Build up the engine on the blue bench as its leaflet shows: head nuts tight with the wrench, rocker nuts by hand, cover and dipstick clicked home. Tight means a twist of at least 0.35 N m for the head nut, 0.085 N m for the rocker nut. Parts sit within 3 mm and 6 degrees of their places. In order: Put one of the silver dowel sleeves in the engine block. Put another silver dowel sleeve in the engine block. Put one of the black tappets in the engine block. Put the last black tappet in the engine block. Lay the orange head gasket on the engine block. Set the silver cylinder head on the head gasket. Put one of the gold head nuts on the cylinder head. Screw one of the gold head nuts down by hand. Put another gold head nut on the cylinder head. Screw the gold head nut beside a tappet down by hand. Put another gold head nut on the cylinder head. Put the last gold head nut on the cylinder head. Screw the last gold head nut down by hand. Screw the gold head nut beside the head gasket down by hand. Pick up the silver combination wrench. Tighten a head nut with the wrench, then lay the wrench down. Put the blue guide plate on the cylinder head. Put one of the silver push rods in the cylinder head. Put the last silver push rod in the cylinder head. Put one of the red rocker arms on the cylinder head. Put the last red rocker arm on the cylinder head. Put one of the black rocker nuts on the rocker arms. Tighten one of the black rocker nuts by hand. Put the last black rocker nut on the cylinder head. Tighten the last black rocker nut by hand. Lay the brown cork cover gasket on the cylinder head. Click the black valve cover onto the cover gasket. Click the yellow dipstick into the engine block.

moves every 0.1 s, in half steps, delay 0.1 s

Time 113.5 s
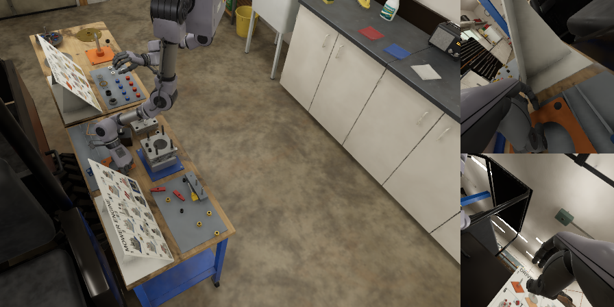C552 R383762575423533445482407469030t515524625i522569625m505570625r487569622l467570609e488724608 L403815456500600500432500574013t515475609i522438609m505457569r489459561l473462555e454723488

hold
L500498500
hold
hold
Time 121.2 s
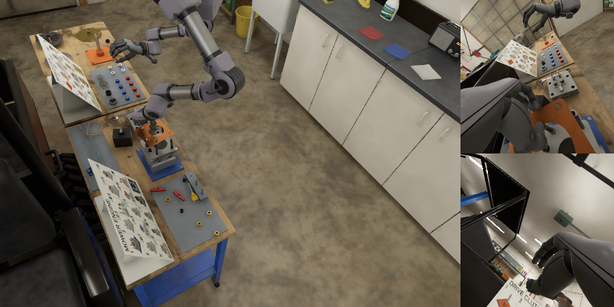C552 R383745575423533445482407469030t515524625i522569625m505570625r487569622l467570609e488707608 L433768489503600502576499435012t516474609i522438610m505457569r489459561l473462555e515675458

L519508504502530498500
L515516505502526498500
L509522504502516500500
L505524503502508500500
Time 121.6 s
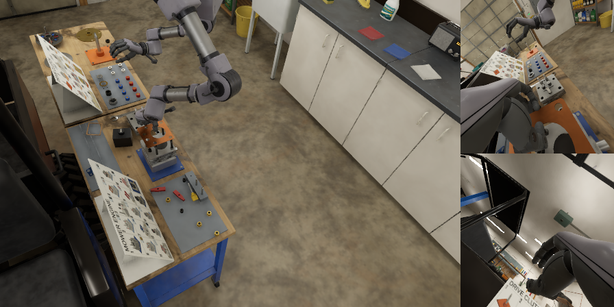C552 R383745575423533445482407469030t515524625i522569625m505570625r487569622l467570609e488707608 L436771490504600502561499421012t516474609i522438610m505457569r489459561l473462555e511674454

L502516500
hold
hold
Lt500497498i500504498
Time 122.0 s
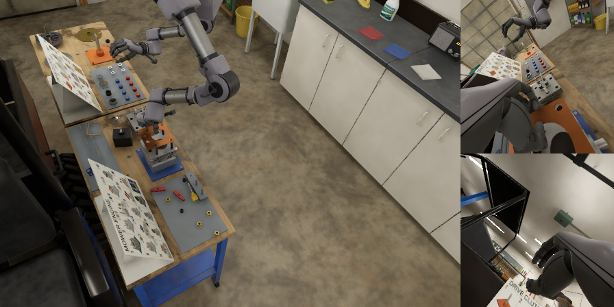C552 R383745575423533445482407469030t515524625i522569625m505570625r487569622l467570609e488707608 L437773490504600503560500420012t516474609i522438610m505457569r489459561l473462555e510676455

hold
L500500502498500498500
L500500502497498497500
L500502502497498497500
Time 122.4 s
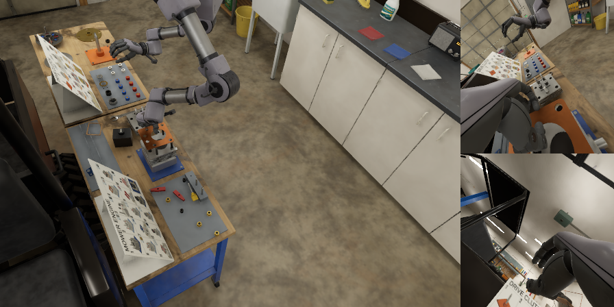C552 R383745575423533445482407469030t515524625i522569625m505570625r487569622l467570609e488707608 L437773490505600502560499420011t515474609i522438610m505457569r489459561l473462555e510676455

L500502500495498497500
L502502502495498497500
hold
L502504500
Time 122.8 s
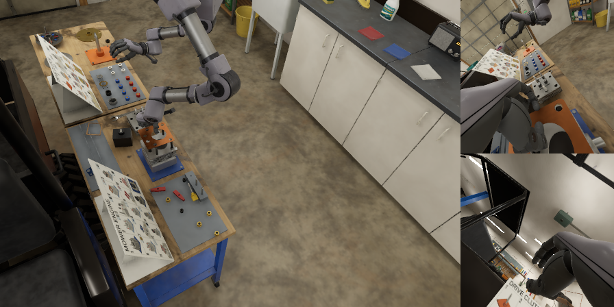C552 R383745575423533445482407469030t515524625i522569625m505570625r487569622l467570609e488707608 L437774490507600500561496421011t515474609i522438610m505457569r489459561l473462555e511677458

L500506498
L500508500
L500508500
L500510500
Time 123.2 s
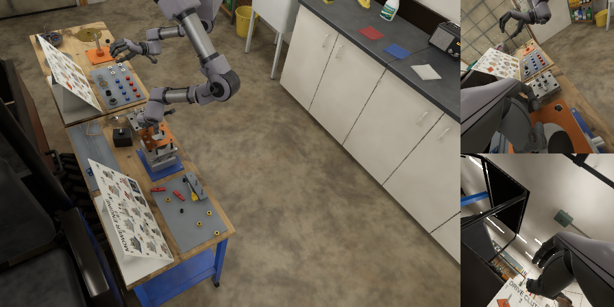C552 R383745575423533445482407469030t515524625i522569625m505570625r487569622l467570609e488707608 L437775490507600500561496421011t515474609i522438610m505457569r489459561l473462555e511678458

L500512500
L500512502
L500510500
L500506500
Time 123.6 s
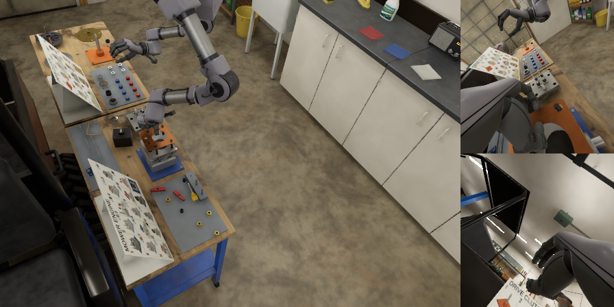C552 R383745575423533445482407469030t515524625i522569625m505570625r487569622l467570609e488707608 L437778490507600500561496421011t515474609i522438610m505457569r489459561l473462555e510679460

L500504498
hold
hold
hold
L500500500500498500500
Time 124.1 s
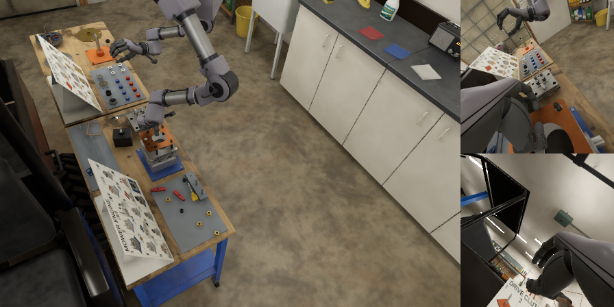C552 R383745575423533445482407469030t515524625i522569625m505570625r487569622l467570609e488707608 L437778490507600500561496421011t515474609i522438610m505457569r489459561l473462555e510680460

L500502500
L500506498500498498500
L500506498500498500500
L500504500500498500500
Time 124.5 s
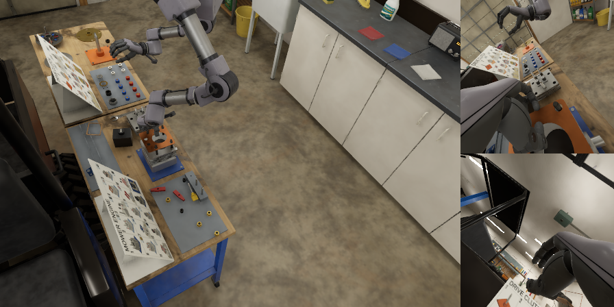C552 R383745575423533445482407469030t515524625i522569625m505570625r487569622l467570609e488707608 L437779490507600500562495422011t515474609i522438610m505457569r489459561l473462555e510680461

L500502500
hold
hold
hold
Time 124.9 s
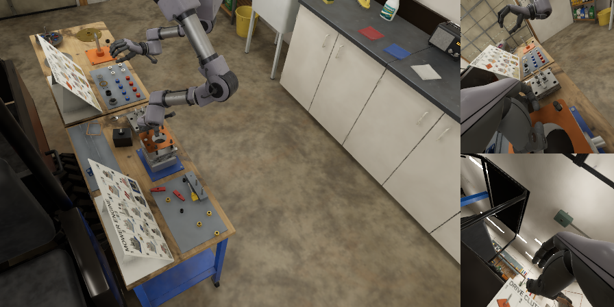C552 R383745575423533445482407469030t515524625i522569625m505570625r487569622l467570609e488707608 L437780490507600500563496422011t515474609i522438610m505457569r489459561l473462555e510681461

hold
Li500503499
hold
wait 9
Lt501498499i500502498
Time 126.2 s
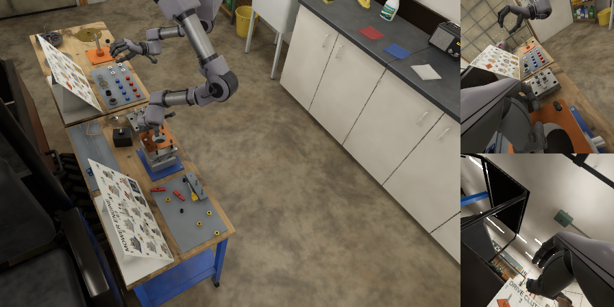C552 R383745575423533445482407469030t515524625i522569625m505570625r487569622l467570609e488707608 L437780490507600500563496422011t515474609i522438610m505457569r489459561l473462555e510681461

Lt500502499i500497499m500500502r500501502l500500502
Lt500505501i501491500m500500505r500501504l500501504
Lt500506500i501489501m500500505r500501505l500501504
Lt500506500i501491501
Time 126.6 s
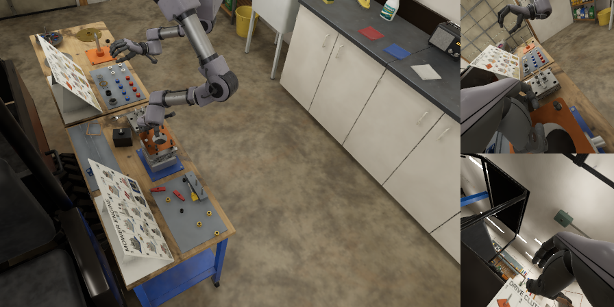C552 R383745575423533445482407469030t515524625i522569625m505570625r487569622l467570609e488707608 L437780490507600500563496422017t515477609i523433609m505457572r489460564l473462558e510681461

hold
Lt500501500i500499500m500500501
hold
hold
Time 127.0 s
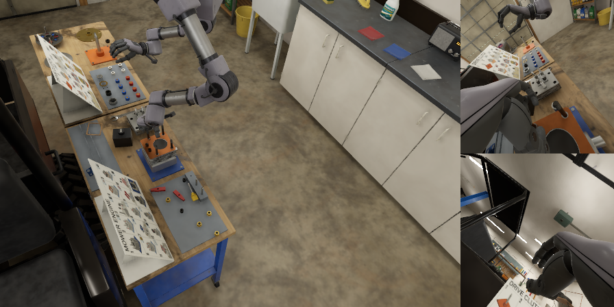C552 R383745575423533445482407469030t515524625i522569625m505570625r487569622l467570609e488707608 L437780490507600500563496422025t515481609i523426610m505457574r489460566l473462559e510681461

hold
L500482500
L500460500
L500436500500498500500
L493426504t500501500i500499500
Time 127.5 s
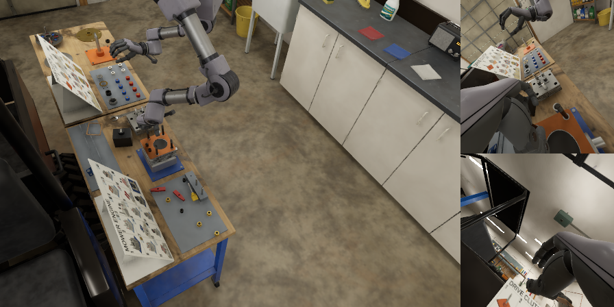C552 R383745575423533445482407469030t515524625i522569625m505570625r487569622l467570609e488707608 L437776490507600500563495422024t515481609i523427610m505457574r489460566l473462559e511678459

L466436513500492502500t500504501i500495501
L438458524498486502500t500507505i500492506
L421472533498480502500t500510510i501490510
L421478531500480502500t500511513i501490513
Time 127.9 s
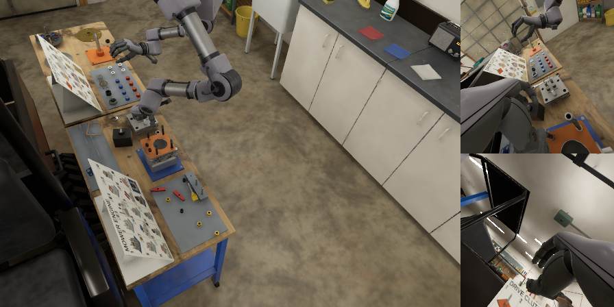C552 R383745575423533445482407469030t515524625i522569625m505570625r487569622l467570609e488707608 L430763492506600500567496426030t515485610i524422612m505457574r489460566l473462559e511676456

L419478532501480504500t500511510
L417478532499480504500t500509506i500494505
L419478534498480502500t500511502i501491502
L417480532498480502500t500510500i501490501
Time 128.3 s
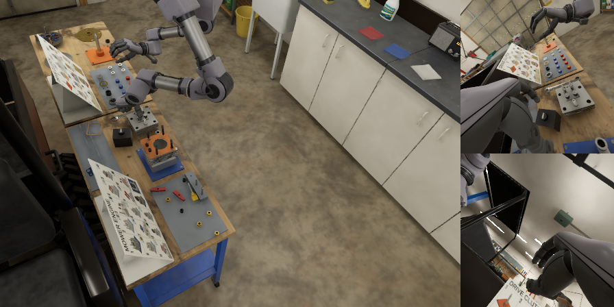C552 R383745575423533445482407469030t515524625i522569625m505570625r487569622l467570609e488707608 L414759499504600501577497436050t515499624i524411625m505457574r489460566l473462559e505688468

L417480532498480502500t500510499i501488499
L417480532498480502500
L420480529498482502500t500504499
L420480529499482504500
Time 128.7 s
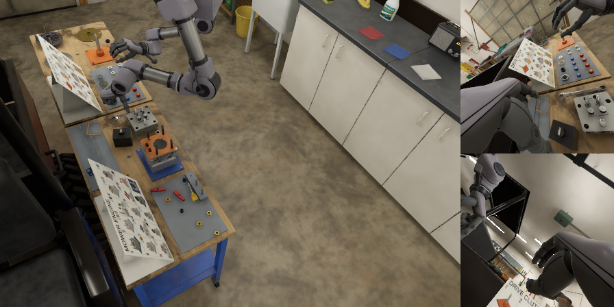C552 R383745575423533445482407469030t515524625i522569625m505570625r487569622l467570609e488707608 L397755506503600501585498448069t515510623i526396625m505457574r489460566l473462559e495699483

L428482526499482504500
L436484524498484502500
L451486519498488502500
L466492513498492502500
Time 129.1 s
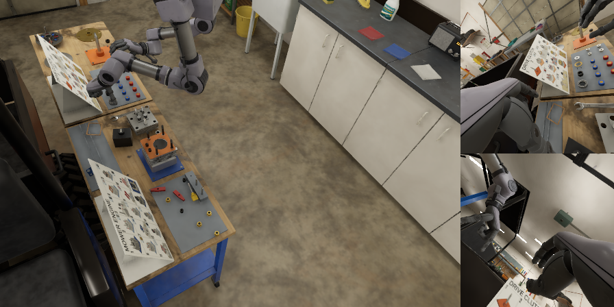C552 R383745575423533445482407469030t515524625i522569625m505570625r487569622l467570609e488707608 L381751511501600500591499459071t515512623i526395625m505457574r489460566l473462559e482705496

L483496506
hold
L502500500500500500500
hold
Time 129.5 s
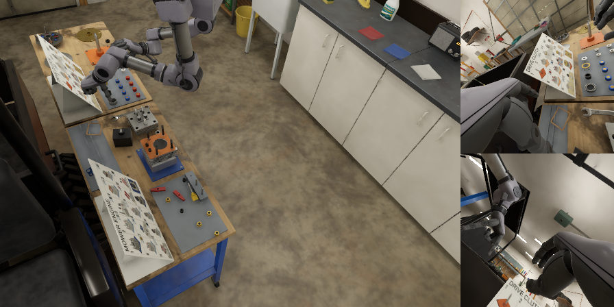C552 R383745575423533445482407469030t515524625i522569625m505570625r487569622l467570609e488707608 L376750513500600500593500463071t515512623i526395625m505457574r489460566l473462559e478706500

hold
hold
L500500500 B500498502
B501493509
B502486519
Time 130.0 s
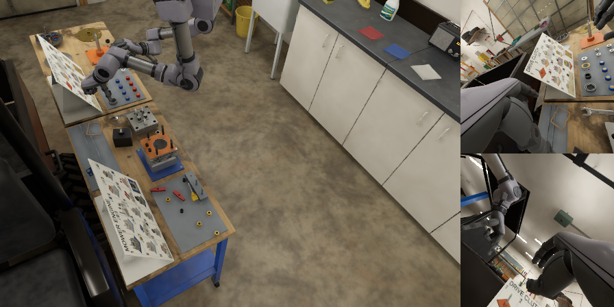C552 R383745575424533444483407469030t515524625i522569625m505570625r487569622l467570609e488707608 L377750513500600500593500463071t515512623i526395625m505457574r489460566l473462559e479706500

B504478530
B506470540
B508463550
B509457559
